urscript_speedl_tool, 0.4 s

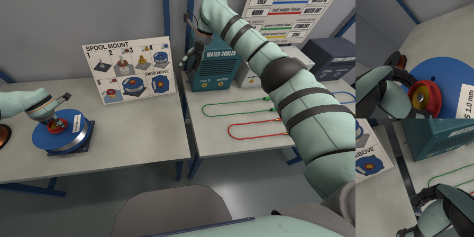R 34 345 479, -67 62 -41, 53 79 32, 50, tips 13 8 105, 20 71 105, 5 71 106. L -496 485 298, 0 100 0, 97 0 -23, 52, tips 13 -9 104, 20 -74 106, 5 -74 106. Base. Camera 609, 1 83 56, 100 -1 0

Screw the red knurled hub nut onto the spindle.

speedl(in_tool([0.000, -0.001, 0.000, 0.00, 0.00, 0.00]), a=5) # right
rq_move(99) # right
set_thumb([0.000, 0.000, 0.000]) # right
set_index([0.000, 0.000, 0.000]) # right
set_middle([0.000, 0.000, 0.000]) # right
speedl(in_tool([-0.004, -0.002, 0.001, -0.01, 0.00, 1.94]), a=5) # left
rq_move(137) # left
set_thumb([0.000, 0.000, 0.000]) # left
set_index([0.000, 0.000, 0.000]) # left
set_middle([0.000, 0.000, 0.000]) # left
set_base([0.000, 0.000, 0.000])
